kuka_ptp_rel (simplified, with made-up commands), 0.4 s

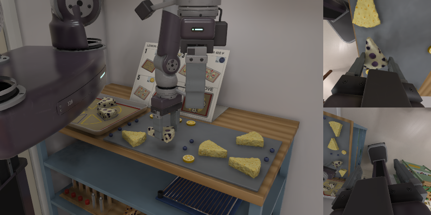R joints -28 12 14 116 0 37 28, 348 -33 325, 0 0 -100, 0 -100 0, 94. L joints 32 35 53 101 0 -9 110, 268 319 67, 0 0 -100, 61 79 0, 66. Torso joints 880. Base. Camera 342 -503 480, -10 92 -37, 99 11 -1

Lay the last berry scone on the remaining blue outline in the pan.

L: PTP_REL {A1 1.08, A2 -0.32, A3 -0.23, A4 0.21, A5 -0.04, A6 0.37, A7 -2.29}
L: GRIP(56.9)
